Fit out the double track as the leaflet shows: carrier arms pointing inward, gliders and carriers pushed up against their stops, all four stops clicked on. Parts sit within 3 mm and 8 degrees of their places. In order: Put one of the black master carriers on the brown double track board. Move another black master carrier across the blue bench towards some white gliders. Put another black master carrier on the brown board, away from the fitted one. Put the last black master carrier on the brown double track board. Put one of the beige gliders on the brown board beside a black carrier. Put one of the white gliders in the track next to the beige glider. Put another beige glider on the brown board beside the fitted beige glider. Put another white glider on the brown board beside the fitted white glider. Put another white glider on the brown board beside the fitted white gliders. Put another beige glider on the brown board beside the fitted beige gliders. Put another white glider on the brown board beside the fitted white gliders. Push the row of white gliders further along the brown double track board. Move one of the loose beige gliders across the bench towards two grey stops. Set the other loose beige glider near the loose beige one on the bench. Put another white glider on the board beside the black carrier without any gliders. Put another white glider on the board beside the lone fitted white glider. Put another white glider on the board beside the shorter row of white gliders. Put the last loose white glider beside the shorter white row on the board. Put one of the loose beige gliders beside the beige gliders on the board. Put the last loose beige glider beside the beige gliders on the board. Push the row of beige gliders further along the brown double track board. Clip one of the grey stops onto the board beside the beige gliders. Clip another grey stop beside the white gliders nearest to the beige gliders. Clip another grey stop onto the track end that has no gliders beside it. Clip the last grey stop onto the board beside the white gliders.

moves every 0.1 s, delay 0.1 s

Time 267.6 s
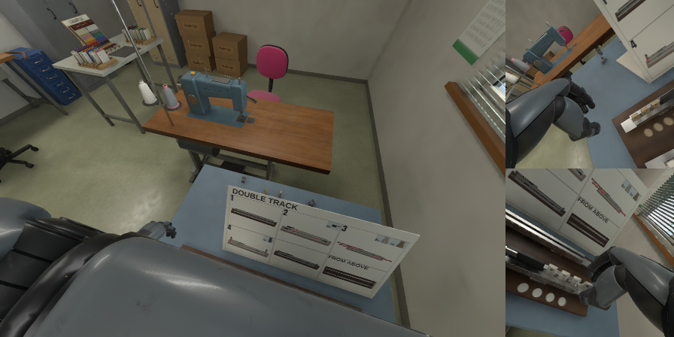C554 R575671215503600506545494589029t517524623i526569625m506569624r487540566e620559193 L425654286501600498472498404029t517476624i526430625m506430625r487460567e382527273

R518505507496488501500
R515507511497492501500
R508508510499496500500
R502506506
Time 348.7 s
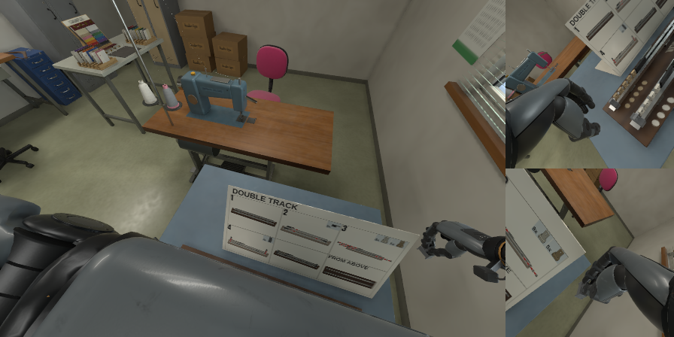C554 R625633273508598482512517598000t516538623i524554625m506556624r487542557e611510204 L417648273500600498441499419029t517476623i526430625m506430625r487460566e385516268

R482523443495522500500e494485518
R477523443497519500500
R472523443499516500500
R466523446502511500500t503515495i499490496m500494498r500501499
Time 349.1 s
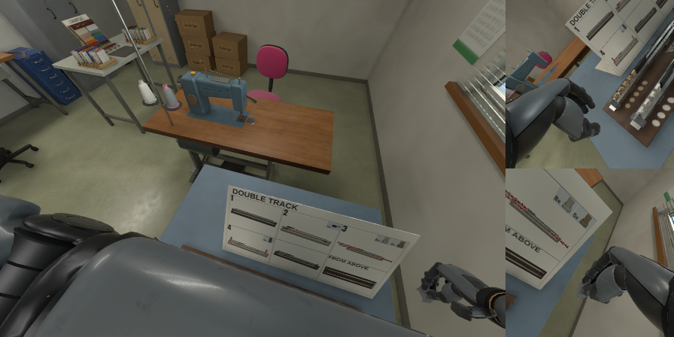C554 R618642251502597476539522590000t516538623i524554625m506556624r487542557e610506208 L418648272500600498441499419029t517476623i526430625m506430625r487460566e385516268

R460521450506506500500
R453519455509500500500
R447517459512495499500
R445516462514493499500
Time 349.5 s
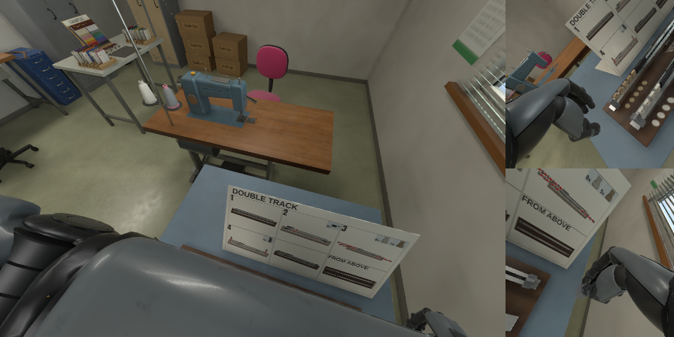C554 R598652227501599486547512588000t517538623i524553625m506555624r486543556e618521203 L417648272500600498441499419029t517476623i526430625m506430625r487460566e385516268

R449518468513493499500
R459525476510494499500
R472529485506496500500
R486527494503498500500
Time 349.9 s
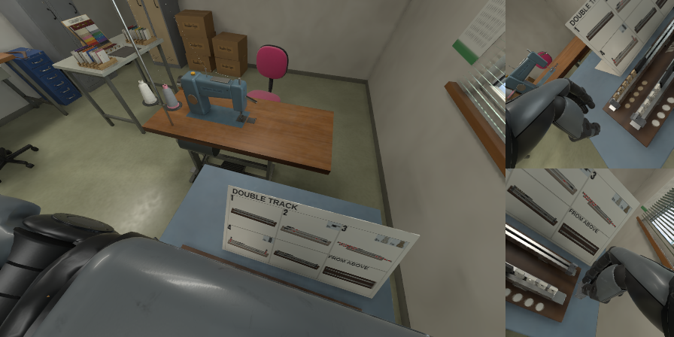C554 R580659217503600503539496592000t517538623i524553625m506555624r486543556e621541196 L417648273500600498441499419029t517476623i526430625m506430625r487460566e385516268

R496519500
R500509501
hold
hold
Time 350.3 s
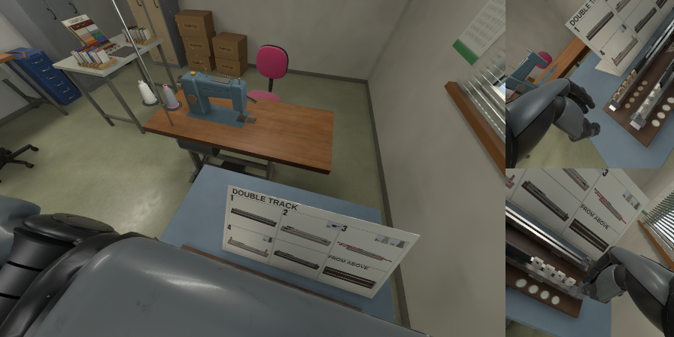C554 R576667215503600506537494593000t517538623i524553625m506555624r486543556e621552193 L417648272500600498441499419029t517476623i526430625m506430625r487460566e385516268

hold
hold
R499501500500501500500
R497502500501504500500
R496503499501505500500
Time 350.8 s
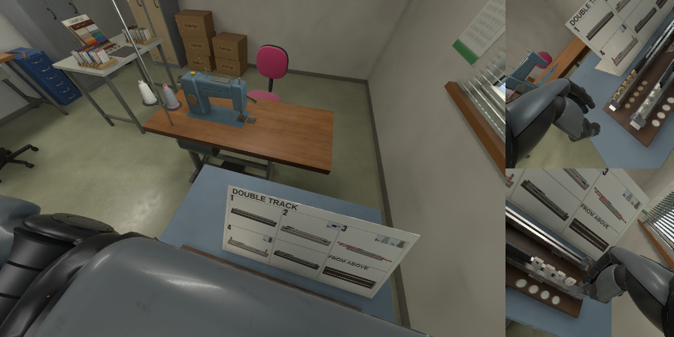C554 R575667215503600506540493592000t517538623i524553625m506555624r486543556e621554192 L417648272500600498441499419029t517476623i526430625m506430625r487460566e385516268

R496504499501504500500
R497505500
R499505500
R500505500
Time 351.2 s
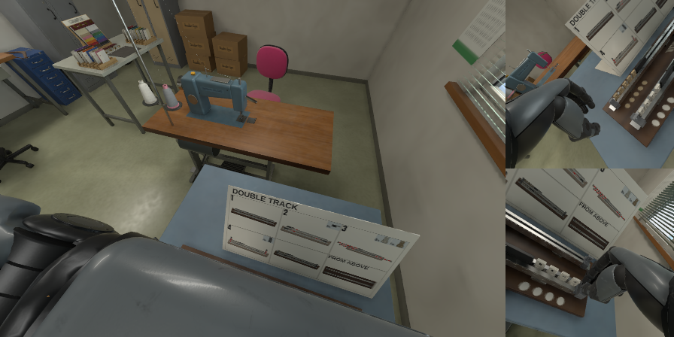C554 R574669215503600507543492590000t517538623i524553625m506555624r486543556e620556191 L418648272500600498441499419029t517476623i526430625m506430625r487460566e385516268

hold
R500500500
hold
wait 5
R498500500
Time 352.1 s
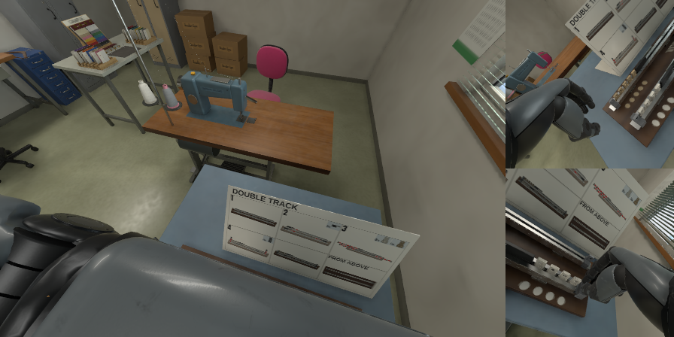C554 R574670215503600507543492590000t517538623i524553625m506555624r486543556e620557191 L418648272500600498441499419029t517476623i526430625m506430625r487460566e385516268

R495500501500501499500
R495501501
R496502501
R498503501
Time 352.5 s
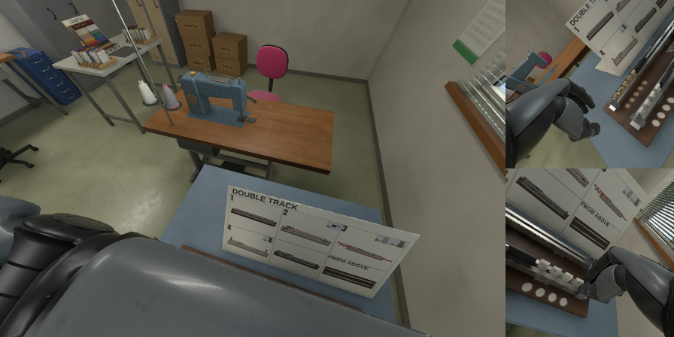C554 R573670216504600507544492590000t517538623i524553625m506555624r486543556e619558190 L417648272500600498441499419029t517476623i526430625m506430625r487460566e385516268

R499505500
hold
hold
R499502500
R499501500
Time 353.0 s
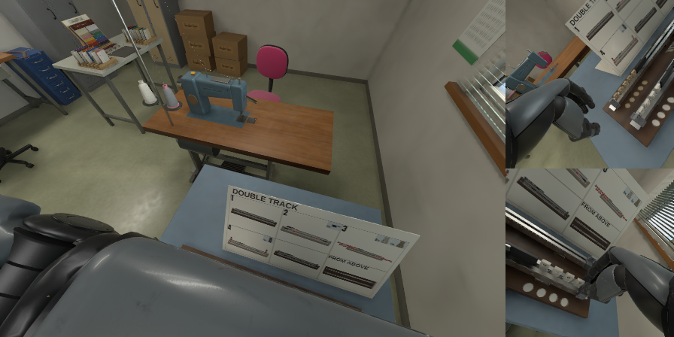C554 R573670216505600507544492590000t516538623i524553625m506555624r486543556e619559190 L418648272500600498441499419029t517476623i526430625m506430625r487460566e385516268

hold
R499503500
R499504500
R499505500
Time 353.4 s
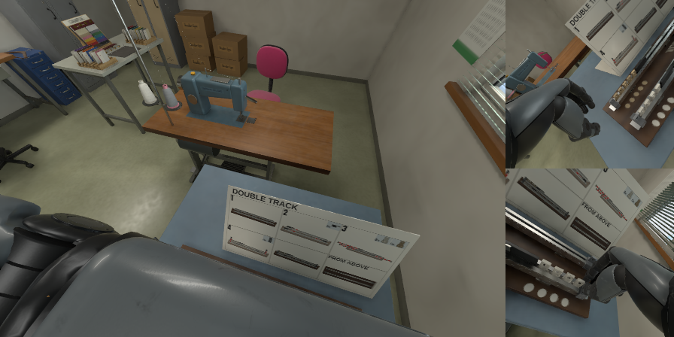C554 R572670216504600507544492590000t517538623i524553625m506555624r486543556e619559190 L418648272500600498441499419029t517476623i526430625m506430625r487460566e385516268

hold
R500503499
hold
Rt504514495m500494497
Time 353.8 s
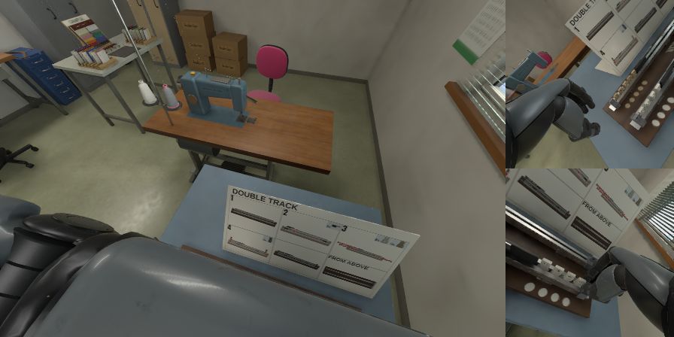C554 R572671216504600507544492590000t517538623i524554625m506555624r486543556e619560190 L417648272500600498441499419029t517476623i526430625m506430625r487460566e385516268

hold
R500501500
R500500500
hold
R500499500
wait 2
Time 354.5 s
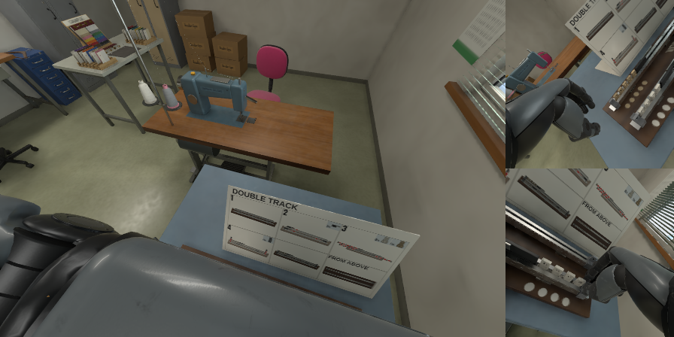C554 R572670216504600507544492590000t517538623i524554625m506555624r486543556e619560190 L417648272500600498441499419029t517476623i526430625m506430625r487460566e385516268

hold
R499498500
R498497500500499501500
R498500500
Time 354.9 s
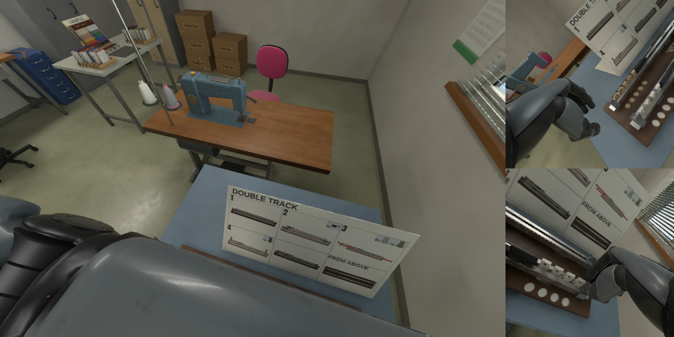C554 R572670216504600507543492590000t518538623i524554625m506555624r486543556e619559190 L417648272500600498441499419029t517476623i526430625m506430625r487460566e385516268

R499503500500500500500
R499505500
R499506500
hold
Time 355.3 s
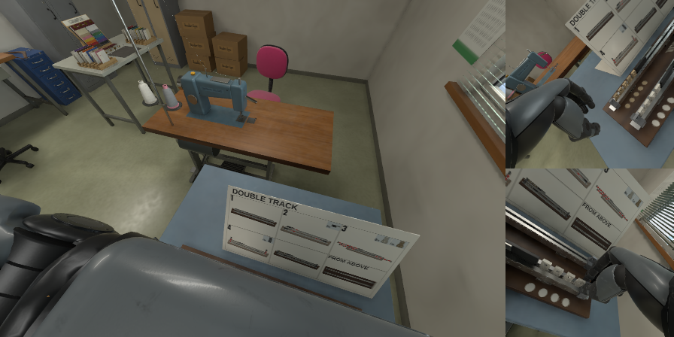C554 R572670216504600507543492590000t517538623i524554625m506555624r486543556e619560190 L417648272500600498441499419029t517476623i526430625m506430625r487460566e385516268

hold
hold
Rt502514496
hold
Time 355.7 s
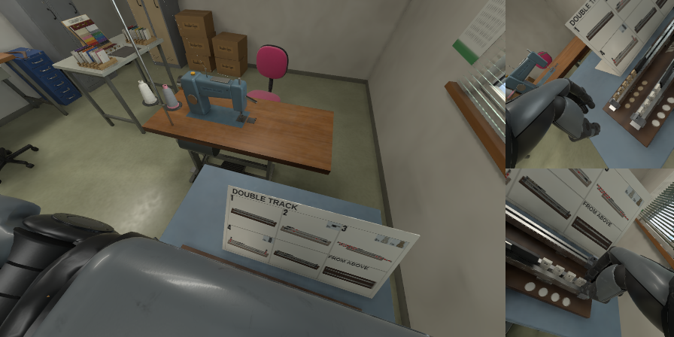C554 R572671216504600507543492590000t517538623i524554625m506555624r486543556e619560190 L417648272500600498441499419029t517476623i526430625m506430625r487460566e385516268

hold
R499500499
R499499499
R499499499
R499499500
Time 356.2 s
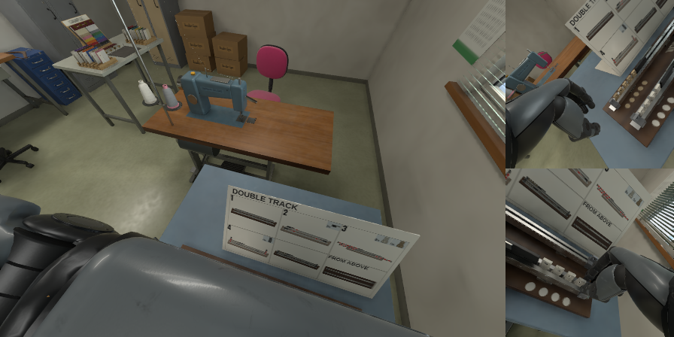C554 R572671216504600507543492590000t517538624i524554625m506555624r486543556e619560190 L417648272500600498441499419029t517476623i526430625m506430625r487460566e385516268

hold
hold
hold
Rt501509497i499494498m500497499
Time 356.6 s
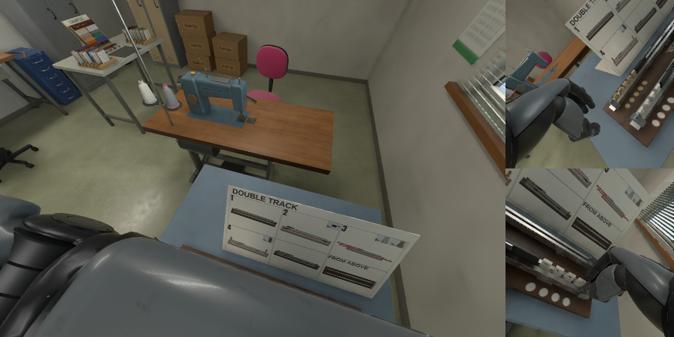C554 R572670216504600507543492590000t517538624i524554625m506555624r486543556e619560190 L417648272500600498441499419029t517476623i526430625m506430625r487460566e385516268

Rt500501500i500499500m500499500
Rt500499500i500501500m500501500
Rt500498500i500501500m500501500
Rt500498500i500502500m500502500
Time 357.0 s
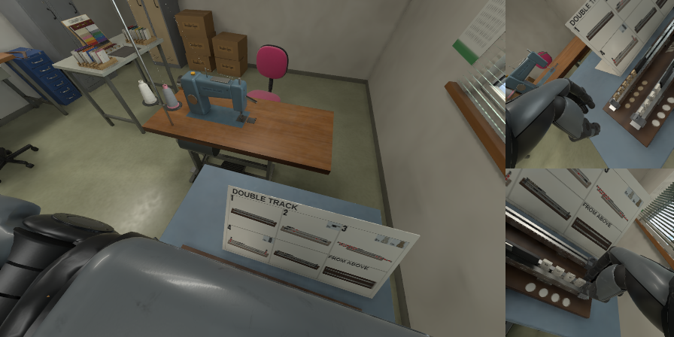C554 R572670216504600507543492590003t517537624i524555626m506556624r486543556e619559190 L417648272500600498441499419029t517476623i526430625m506430625r487460566e385516268

Rt500497500i500502500m500503500
Rt500492500i501509499m500508500r500499503
Rt500485499i501512499m500516500r500498506
Rt500490500i501512500m500512501r500497507
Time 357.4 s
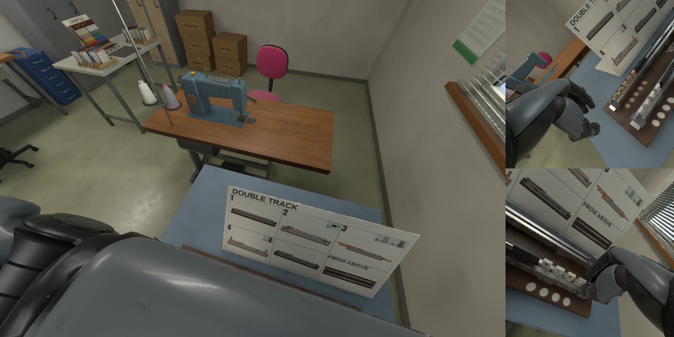C554 R572670216504600507543492590010t517533624i524558625m506560624r486543557e619560190 L418648272500600498441499419029t517476623i526430625m506430625r487460566e385516268

R500500500t500495500i501507500m500505501r500499506
Rr500500504
Rr500500503
R501499500
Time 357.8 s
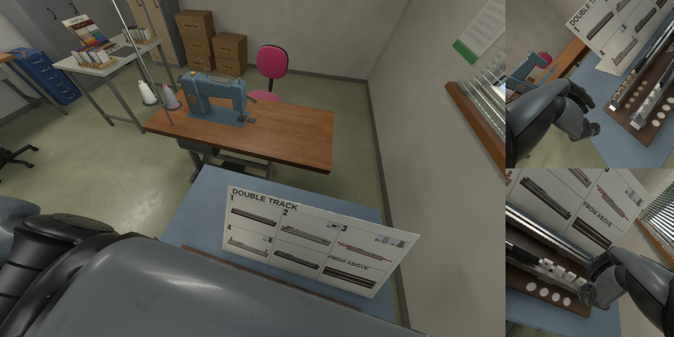C554 R572670216504600507543492590030t517523624i526570625m506571625r487541565e619560190 L417648272500600498441499419029t517476623i526430625m506430625r487460566e385516268

R503498499
R504498499
R502499499
hold
